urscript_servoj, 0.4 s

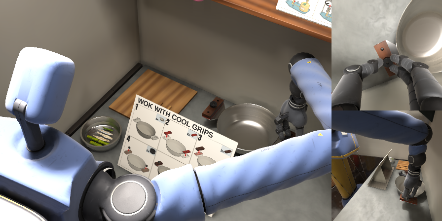R joints 102 52 -116 89 -73 7 73, 812 -469 122, 0 -1 -100, 60 80 0, 17, tips 0 -21 177, 15 18 178, -15 19 178. Torso joints 716. Base. Camera -450 -597 1549, 61 31 -73, 44 -90 -1
servoj([1.7756, 0.8989, -2.0261, 1.5500, -1.2806, 0.1207, 1.2789])
rq_move(227)
set_thumb([0.000, -0.021, 0.177])
set_index([0.015, 0.018, 0.178])
set_middle([-0.015, 0.019, 0.178])
set_torso([0.716])
set_base([0.000, 0.000, 0.0000])

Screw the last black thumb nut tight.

servoj([1.7762, 0.9032, -2.0205, 1.5552, -1.2788, 0.1199, 1.6512])
rq_move(252)
set_thumb([0.000, -0.010, 0.173])
set_index([0.015, 0.012, 0.176])
set_middle([-0.015, 0.011, 0.175])
set_torso([0.715])
